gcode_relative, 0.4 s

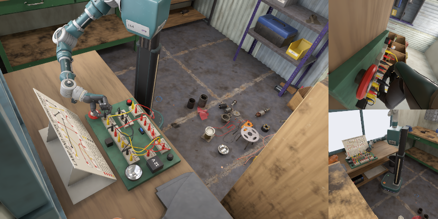R 491 77 858, 45 82 -34, -88 48 0, 0, tips 20 35 107, 19 56 107, 7 45 63, -10 43 56, -22 42 51. Base. Camera 1112 546 1791, -64 -19 -74, -43 89 14

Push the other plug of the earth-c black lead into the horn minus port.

G91 G1 X0.7 Y0.5 Z-1.0 A0.0 B0.0 C0.0 S0.0
M100 (thumb) -1.7 0.2 -0.2
